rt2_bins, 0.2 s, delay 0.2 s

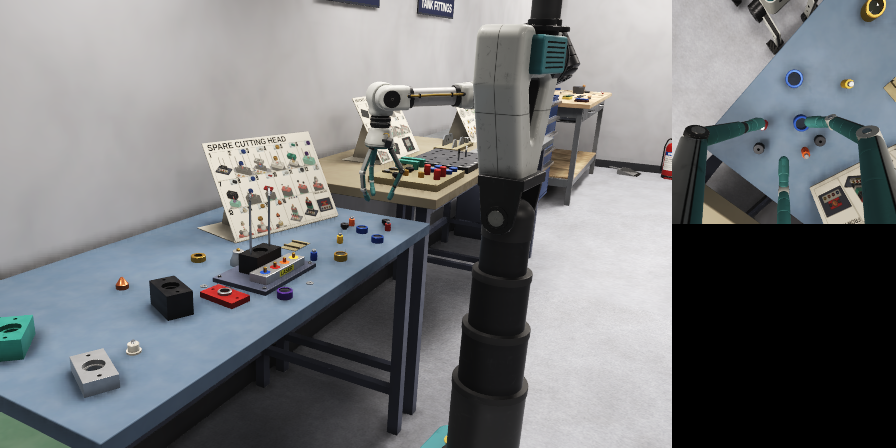R 519 -328 120, 0 0 -100, 94 35 0, 64, tips 0 -36 200, 34 20 200, -34 19 200. Base. Camera -397 1136 548, 56 -77 -29, -80 -59 3

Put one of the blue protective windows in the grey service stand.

0 135 132 115 128 127 118 190 128 132 126 122 125 126 134 124 126 128 128 128
